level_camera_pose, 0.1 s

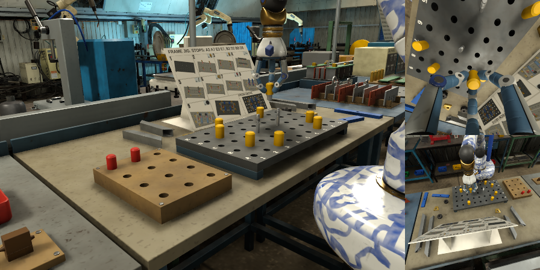R 204 153 974, 0 100 -1, -70 1 72, 17, tips 0 -16 146, 16 10 146, -13 7 145. Base. Camera 298, -1 29 96, 100 2 0
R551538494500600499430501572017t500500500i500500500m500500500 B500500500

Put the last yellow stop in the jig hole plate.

R559538502500600500430500572002t500519489i473483481m523490485
